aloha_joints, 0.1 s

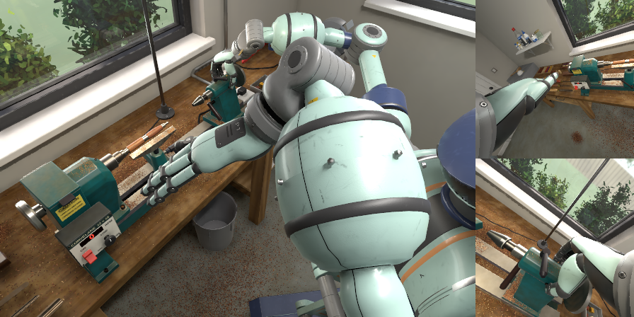R joints 50 109 -46 102 77 -66 47, 396 -667 1023, 0 0 -100, 71 -70 0, 41, tips 14 18 124, 21 73 125, 4 74 125, -13 74 121. L joints 129 10 -75 88 90 -105 78, 451 -47 1265, 0 0 -100, -100 0 0, 29, tips 60 -102 75, 27 -139 102, 4 -151 104, -17 -141 103. Torso joints 331. Camera 465 246 1643, -9 -67 -74, -99 11 2
[2.245, 0.175, -1.308, 1.533, 1.575, -1.838, 1.361, 0.30, 0.060, -0.102, 0.075, 0.027, -0.139, 0.102, 0.004, -0.151, 0.104, -0.017, -0.141, 0.103, 0.874, 1.908, -0.795, 1.775, 1.343, -1.153, 0.828, 0.42, 0.014, 0.018, 0.124, 0.021, 0.073, 0.125, 0.004, 0.074, 0.125, -0.013, 0.074, 0.121, 0.331]

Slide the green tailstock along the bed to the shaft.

[2.245, 0.177, -1.308, 1.536, 1.576, -1.838, 1.362, 0.30, 0.055, -0.103, 0.075, 0.027, -0.142, 0.098, 0.005, -0.153, 0.102, -0.018, -0.144, 0.099, 0.873, 1.908, -0.792, 1.778, 1.340, -1.159, 0.835, 0.27, 0.020, 0.061, 0.108, 0.020, 0.047, 0.117, 0.004, 0.059, 0.121, -0.012, 0.067, 0.120, 0.331]
